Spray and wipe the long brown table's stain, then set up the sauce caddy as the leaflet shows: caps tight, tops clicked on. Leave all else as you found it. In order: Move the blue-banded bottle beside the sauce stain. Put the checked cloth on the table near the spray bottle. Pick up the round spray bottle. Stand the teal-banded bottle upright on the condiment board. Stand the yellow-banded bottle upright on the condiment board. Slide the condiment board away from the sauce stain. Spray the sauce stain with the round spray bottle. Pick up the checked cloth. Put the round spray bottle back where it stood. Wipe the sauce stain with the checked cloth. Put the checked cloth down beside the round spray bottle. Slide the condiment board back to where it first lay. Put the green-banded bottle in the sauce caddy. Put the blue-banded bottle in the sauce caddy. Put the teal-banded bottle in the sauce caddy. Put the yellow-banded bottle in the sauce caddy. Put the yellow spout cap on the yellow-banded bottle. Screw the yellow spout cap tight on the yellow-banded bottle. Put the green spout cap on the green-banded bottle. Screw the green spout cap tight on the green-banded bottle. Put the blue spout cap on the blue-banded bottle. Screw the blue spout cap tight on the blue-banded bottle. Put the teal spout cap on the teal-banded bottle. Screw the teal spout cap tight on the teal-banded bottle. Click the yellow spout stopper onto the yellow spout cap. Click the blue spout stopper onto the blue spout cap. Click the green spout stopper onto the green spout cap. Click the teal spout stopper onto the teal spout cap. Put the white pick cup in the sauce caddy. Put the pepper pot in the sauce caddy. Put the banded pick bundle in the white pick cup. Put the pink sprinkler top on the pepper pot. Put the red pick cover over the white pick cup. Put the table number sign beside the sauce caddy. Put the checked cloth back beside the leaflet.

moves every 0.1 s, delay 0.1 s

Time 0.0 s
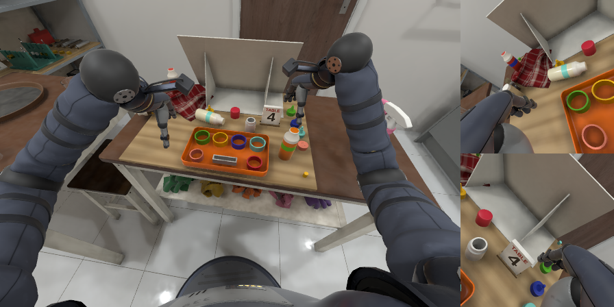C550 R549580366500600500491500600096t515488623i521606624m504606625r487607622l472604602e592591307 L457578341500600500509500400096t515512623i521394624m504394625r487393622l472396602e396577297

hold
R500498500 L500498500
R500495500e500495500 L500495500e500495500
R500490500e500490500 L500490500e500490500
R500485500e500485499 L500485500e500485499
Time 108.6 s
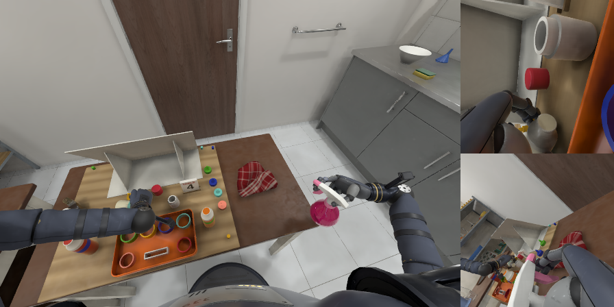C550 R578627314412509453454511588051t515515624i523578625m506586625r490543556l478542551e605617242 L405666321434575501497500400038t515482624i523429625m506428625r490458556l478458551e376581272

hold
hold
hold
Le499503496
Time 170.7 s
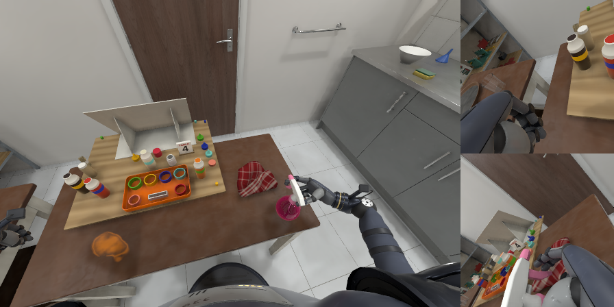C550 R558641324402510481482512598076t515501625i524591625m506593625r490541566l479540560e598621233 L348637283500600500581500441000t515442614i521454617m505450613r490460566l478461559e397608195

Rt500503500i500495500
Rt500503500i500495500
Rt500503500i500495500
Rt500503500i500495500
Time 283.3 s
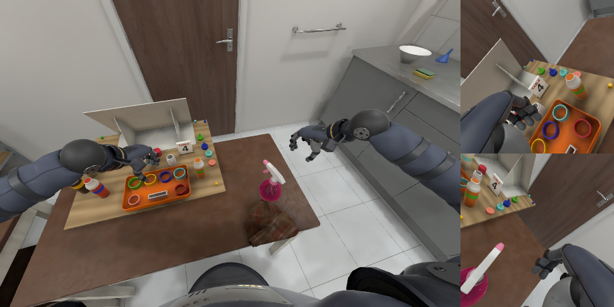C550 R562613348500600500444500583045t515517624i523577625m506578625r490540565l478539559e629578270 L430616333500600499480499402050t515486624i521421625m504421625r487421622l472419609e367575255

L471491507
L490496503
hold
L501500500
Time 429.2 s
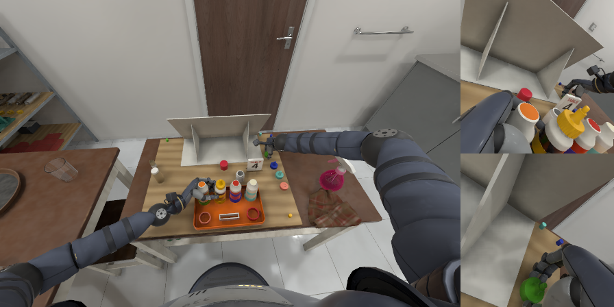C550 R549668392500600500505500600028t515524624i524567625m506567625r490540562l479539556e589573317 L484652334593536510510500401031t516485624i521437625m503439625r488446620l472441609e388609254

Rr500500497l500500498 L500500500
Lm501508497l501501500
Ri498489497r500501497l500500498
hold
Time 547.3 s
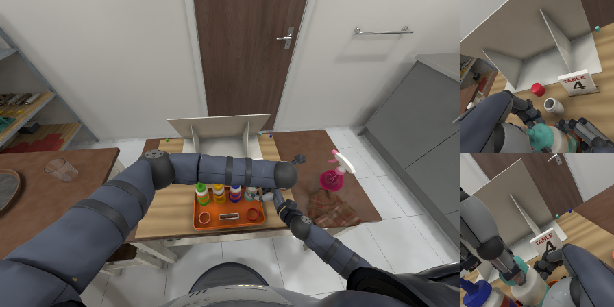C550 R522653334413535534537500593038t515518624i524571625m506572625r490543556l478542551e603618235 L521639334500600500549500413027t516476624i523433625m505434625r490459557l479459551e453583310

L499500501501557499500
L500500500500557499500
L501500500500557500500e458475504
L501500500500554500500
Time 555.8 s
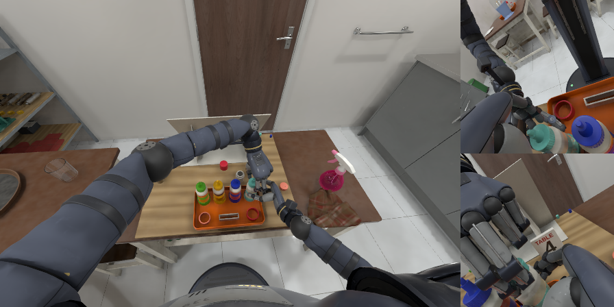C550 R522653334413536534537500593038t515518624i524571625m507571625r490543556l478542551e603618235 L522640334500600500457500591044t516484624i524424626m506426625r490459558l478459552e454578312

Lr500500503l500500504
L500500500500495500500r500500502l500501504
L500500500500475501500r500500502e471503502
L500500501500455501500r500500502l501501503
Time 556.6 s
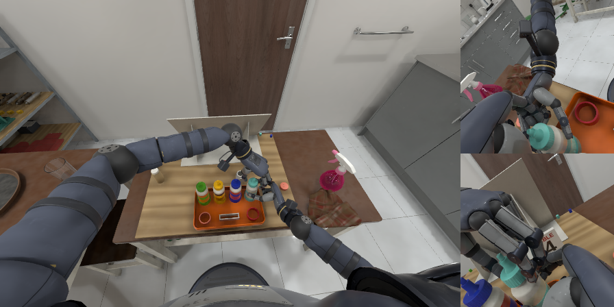C550 R522653334413536534537500593038t515518624i524571625m507571625r490543556l478542551e604618235 L522640334499600500405499530047t515485624i524422626m506422625r490460565l479461560e433580311

L500500500500460499500e479498496
L499500499500461499500e485516490
L499500499500460499500e492531485
L500500500500458500500
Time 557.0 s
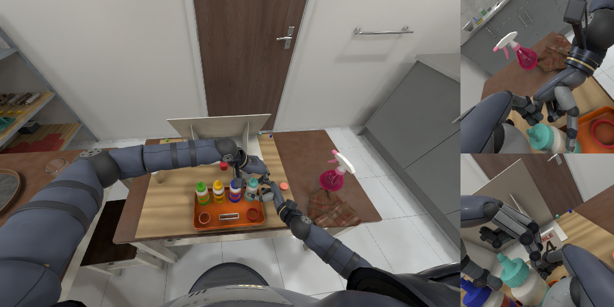C550 R522653334413536534537500593038t515518624i524571625m507571625r490543556l478542551e603618235 L521640334500600499404499472047t515485624i524422626m506422625r490460566l479461560e422581308

L500499501501453501500
L500499501501449501500
L500500501501446500500
L499500500500444500500
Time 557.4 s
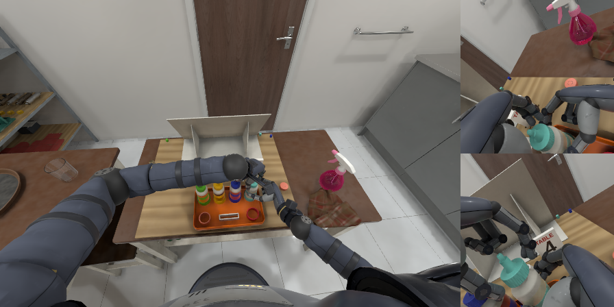C550 R522653334413536534537500593038t515518624i524571625m507571625r490543556l478542551e603618235 L521640335500600500445500417047t515485624i524422626m507422625r490460566l479461560e426593303

L499500500500442501500
L499501499500442502500e552504500
L500501498500443502500e551483510
L499499499500449502500t500495500i500505500m500505500e545475512
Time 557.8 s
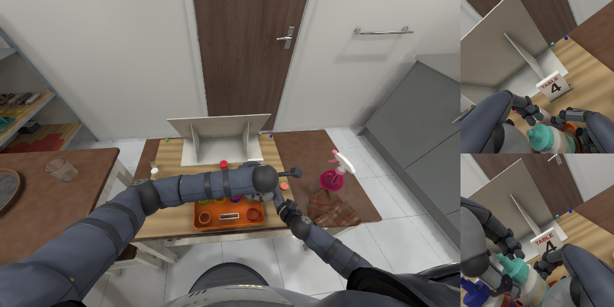C550 R522653334413536534537500593038t515518624i524571625m507571625r490543556l478542551e603618235 L521640335501600500525500403047t515485624i524422626m507422625r490460566l479461560e444601300

L499499499500468502500e528481508
Lt500495500i500505500m500505500
Lt500496500i500506500m500505500
Lt500496500i500506500m500505500
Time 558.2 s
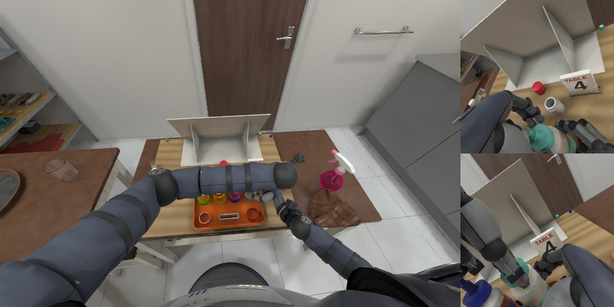C550 R522653334413536534537500593038t515518624i524571625m507571625r490543556l478542551e603618235 L521640335500600501560500420037t515480625i524428626m506427625r490460566l479461560e456594304

Lt500501500i500506500m500505500
Lt500501500i500506500m500505500
Li500501500m500505500
Lm500505500e500496502
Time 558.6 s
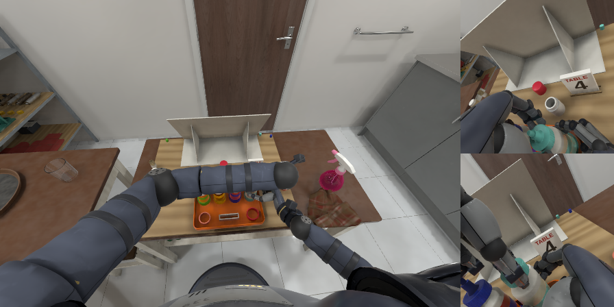C550 R522653334413536534537500593038t515518624i524571625m507571625r490543556l478542551e603618235 L521640335500600500559500420032t515480625i524434626m506434625r490460566l479461560e456594304

Lt500492499i499505499m500502499
L500500500t501482496i498511497m499506497r500500497l500500498e499495503
Lt501477495i498512497m499509496l501500497e499496503
Lt502479495r500500497
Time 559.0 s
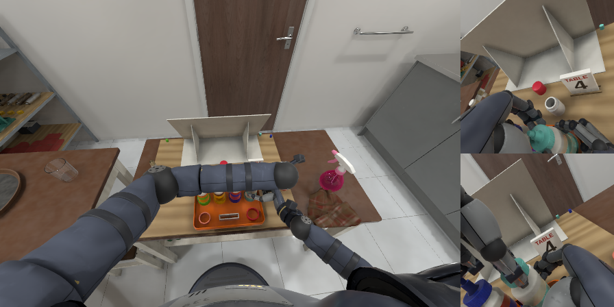C550 R522653334413536534537500593038t515518624i524571625m507571625r490543556l478542551e603618235 L521640335500600500559500420029t515479624i524434626m506435625r490460565l479461559e456592305

Lt502479495i499513497m500510497r500500497l501499497
Lr500500497
L500500500500505500500i498513496r500500497l500500498
L500500500500525500500m500509496r500500497l500500498
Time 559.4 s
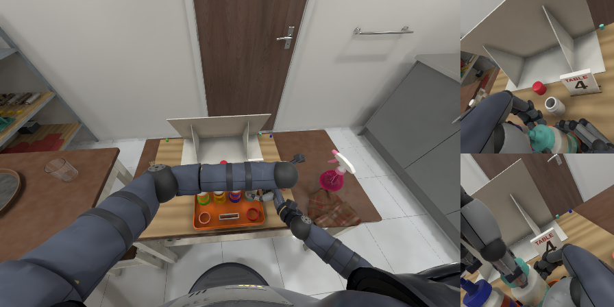C550 R522653334413536534537500593038t515518624i524571625m507571625r490543556l478542551e603618235 L521640335500600500559500419028t515478625i525435626m506435625r490460561l479460555e456592305

L500500500499545500500e460485512
L500500500499555499500t502477494r500499498l500499498
L500500500499557499500t502474493i498514496m499510496r499499498l500499498e450478509
L501500500500557499500t502472491i498515495m499512495
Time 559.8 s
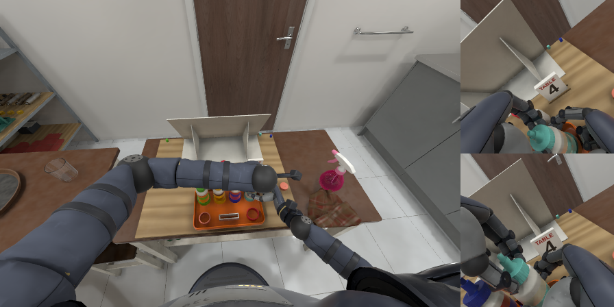C550 R522653334413536534537500593038t515518624i524571625m507571625r490543556l478542551e603618235 L521640335500600500498500400028t515478625i524435626m507436625r491459558l479460553e442587309

L501500499500557499500t503470491i498516495r500499499l500499499e459474504
L501500499499556500500l500499499
L501501499499553500500r500499499e481463507
L500500499499544499500e494463508
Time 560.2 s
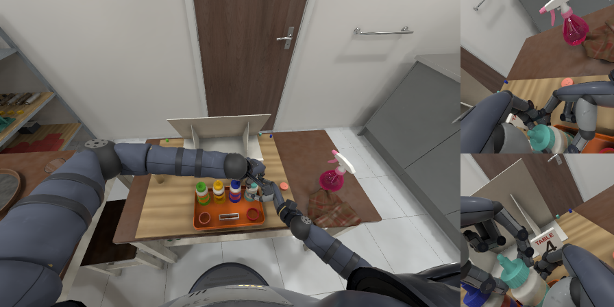C550 R522653334413536534537500593038t515518624i524570625m507571625r490543556l478542551e603618235 L521640334498600500425499434027t515478625i525435626m506436625r490458557l478458551e426576311

L500500500499535499500
L500500500499530499500
L500500500499529499500
L500500500500530499500e503516498
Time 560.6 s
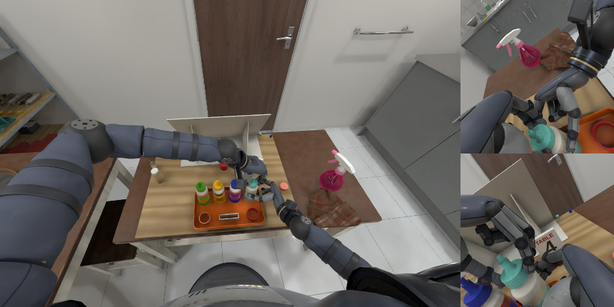C550 R522653334413536534537500593038t515518624i524570625m507571625r490543556l478542551e603618235 L521640334499600500402499479027t515477625i525435626m506436625r490458556l478458551e425563314

L501500500500531500500e505531495
L500500500500531500500t502475493i497515495m500510496r500499500e510537493
L500500499500537500500t501480495i497513496m500508497e521537493
L500500499500546500500
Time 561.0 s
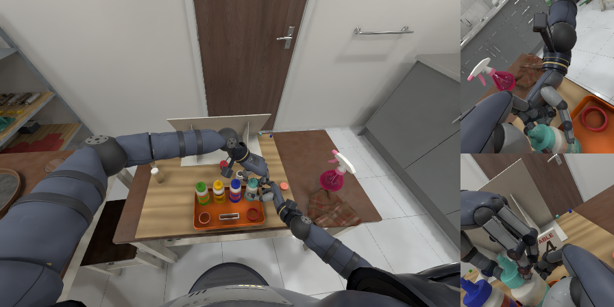C550 R522653334413536534537500593038t515518624i524570625m507571625r490543556l478542551e603618235 L522640334499600500403499525027t516478625i524434626m506436625r490458556l478458551e428574312

L500501499499552500500t500478494i498514496m500509497
L500501499500556500500t499475492i498516495m500509496
Ri498486496 L500500498500547500500t496472491i498517494m500510496
L499500498500525500500t494471491i498518494
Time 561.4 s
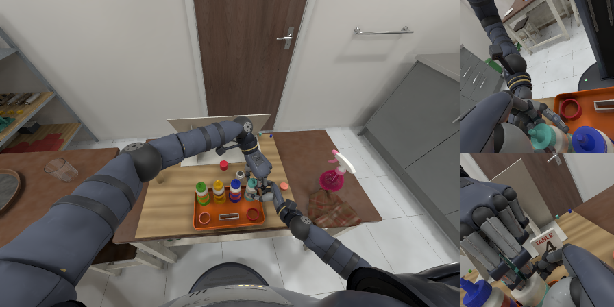C550 R522653334413536535537500593038t516517624i523570625m507571625r490543556l478542551e603618235 L522640334501600500446500584026t522477624i523434626m506437625r490457556l478458551e446579312

L498500499500508501500t490472491
Lt488472491
Rt501531491m499488496
Lt495485496i499510497m500505498
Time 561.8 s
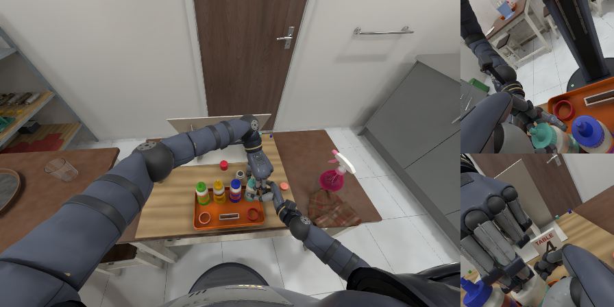C550 R522653334414536535538500593038t516517625i523569625m507570624r490543556l478542551e603618234 L522640334500600499457501590026t524477624i523434626m505438625r490457556l478458551e454578311

Lt500498500i500501500m500501500
Lt500501500i500499500m500499500
L498500500t499503500i500498500m500497500
Lt499503500i500497500m500496500
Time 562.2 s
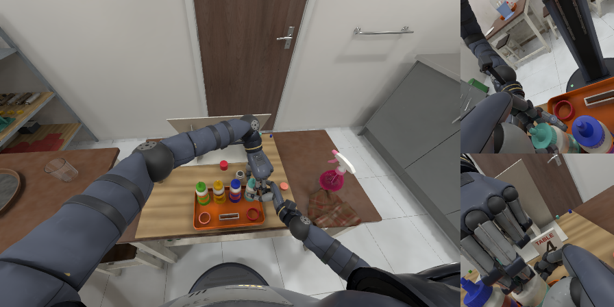C550 R522653334413536535537500593038t515517625i523569625m506570624r490543556l478542551e602618234 L522640334500600499457501590029t525479624i523432626m505437625r490457556l478458551e454578311

Lt497506500i500491499m500490500r500501502l500501501
Lt495513500i500485499m501479500l500502504
Lt493509500m501480499r500502506l500501503
Lt494505500i500493500m501490500r500501504l501501505
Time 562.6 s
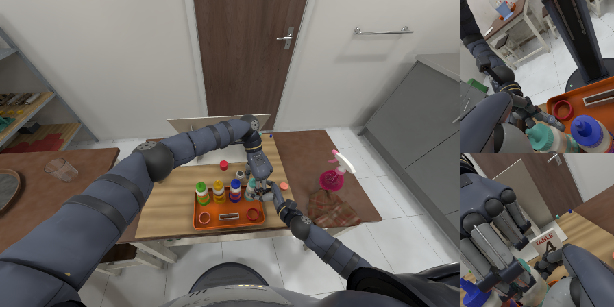C550 R522653334413536534537500593038t515518624i523570625m506571625r490543556l478542551e603618235 L521640334500600500458500591053t521488625i523420626m505421625r490458558l478460553e454578312

Lt496500500i500499500m501499500
Lm500502501r500500502l501501504
Ll500500502
Rt500530492i499487497 L500494500t499500500m500501500r500500502l500500502
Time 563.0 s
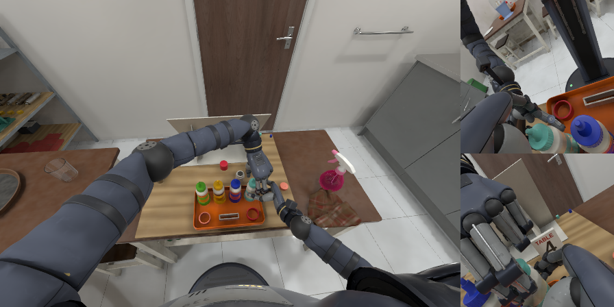C550 R522653334413536534537500593038t515518624i523570625m506571625r490543556l478542551e603618235 L521640334500600500458500591058t516490625i523417625m506416625r490459563l479461558e454578312

L500483500r500500502
L500474500r500500502
L500471499
L495472500500497500500r500500501e485485505
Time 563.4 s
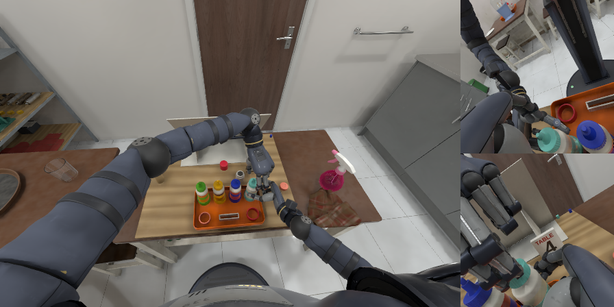C550 R522653334413536534537500593038t515518624i523570625m506571625r490543556l478542551e603618235 L522632334500600500458500591058t515490625i523417625m506417625r490459565l479461559e453575313

L483475500500489500500e466488505
L469482500500481500500e447495502
L458493501500474500500e434502495
L452501501500470500500e429505487
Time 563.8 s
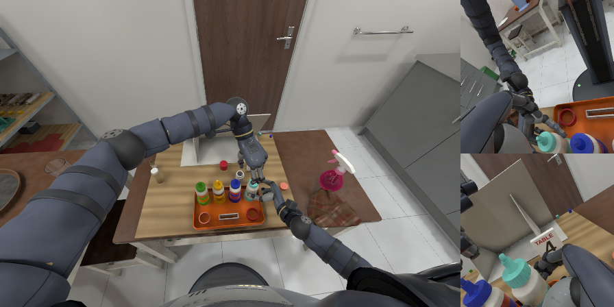C550 R522653334413535534537500593038t515518624i523570625m506571625r490543556l478542551e603618235 L512623334499600501441499580058t515490625i523417625m506417625r490459566l479461559e439571314

L451505500499468499500e429505480
L452505500499468499500e434503475
L452505500500469500500e439500471
L451504501500469500500e443497467
